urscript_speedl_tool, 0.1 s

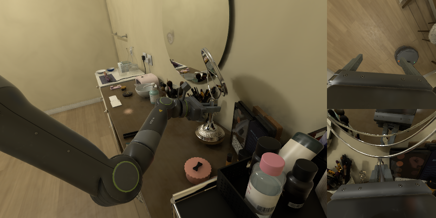R 173 328 555, 94 21 25, 26 0 -97, 14. L -1063 18 897, 0 100 0, 94 0 -33, 110. Camera 484, -4 49 87, 100 9 0

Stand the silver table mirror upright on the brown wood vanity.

speedl(in_tool([-0.022, 0.002, -0.108, 0.11, 0.04, -0.05]), a=5) # right
rq_move(255) # right
speedl(in_tool([0.000, 0.000, 0.000, 0.00, 0.00, 0.00]), a=5) # left
rq_move(0) # left
